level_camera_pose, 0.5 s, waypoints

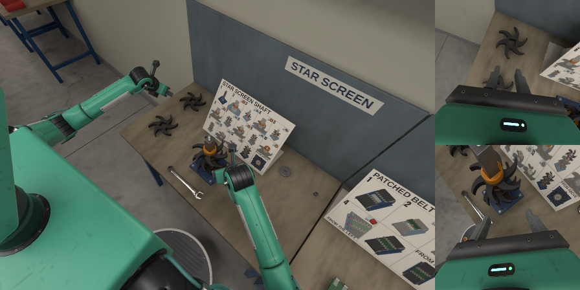R 41 760 381, -16 83 54, 96 0 29, 80. L -241 752 809, 31 82 48, 85 -1 -53, 34. Base. Camera 956, 1 83 55, 100 -2 0
R510690345484583554596500529080 L440688452531582548585499447034 B500500500

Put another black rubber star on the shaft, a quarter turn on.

R532707305502584554600501496080 L452721471524581553591500459034
